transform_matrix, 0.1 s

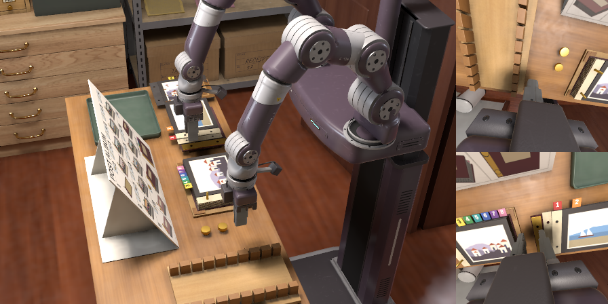R 426 -152 942, -1 1 -100, -5 -100 -1, 29. L 419 247 967, -1 -1 -100, -6 -100 1, 0. Base. Camera 842 1343 2129, -26 -73 -63, -95 32 2
right matrix: 0.999 -0.050 -0.006 0.426 -0.050 -0.999 0.009 -0.152 -0.007 -0.008 -1.000 0.942; gripper: 0.029
left matrix: 0.998 -0.060 -0.006 0.419 -0.060 -0.998 -0.006 0.247 -0.006 0.006 -1.000 0.967; gripper: 0.000
base: 0.000 0.000 0.000

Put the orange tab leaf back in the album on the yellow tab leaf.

right matrix: 0.999 -0.050 -0.007 0.429 -0.050 -0.999 -0.002 -0.203 -0.007 0.002 -1.000 0.942; gripper: 0.039
left matrix: 0.998 -0.060 -0.006 0.419 -0.060 -0.998 -0.004 0.247 -0.006 0.005 -1.000 0.967; gripper: 0.003
